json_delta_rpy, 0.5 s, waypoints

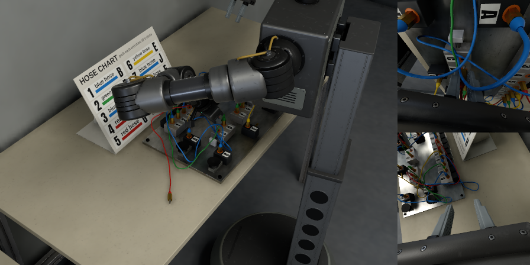R 384 -440 244, 20 54 -82, 94 -35 0, 40. L 289 17 91, -24 -44 -87, 87 -48 0, 13. Base. Camera -114 1291 1232, 26 -70 -67, -93 -36 1

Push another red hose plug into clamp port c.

{"right": {"position": {"x": -0.4, "y": 0.0, "z": 0.9}}, "left": {"position": {"x": -3.6, "y": 5.6, "z": -11.1}, "rotation": {"roll": 0.0, "pitch": -0.1, "yaw": 0.0}, "grip": 0.00}, "base": {"forward": -0.1, "left": 0.0, "turn_left": 0.0}}
